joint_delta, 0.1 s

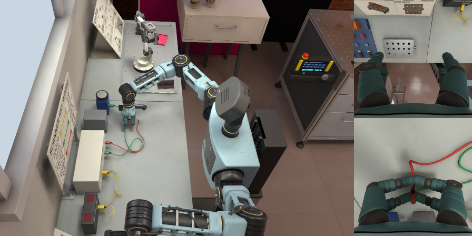R joints 86 68 -99 98 88 -79 -57, 458 -354 25, -5 0 -100, 5 100 0, 0, tips 19 -4 107, 19 6 108, -19 10 106, -19 -10 106. L joints -1 135 11 84 135 -102 94, 397 427 387, 0 0 -100, 0 -100 0, 112, tips 19 66 131, 19 -66 131, -19 -66 131, -19 66 131. Torso joints 701. Base. Camera 390 742 1358, -11 -64 -76, -99 6 9

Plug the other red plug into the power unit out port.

R483561493541487522457500t500512489i500481479m500483483r500518482 L498501500499500501500500 B500500500
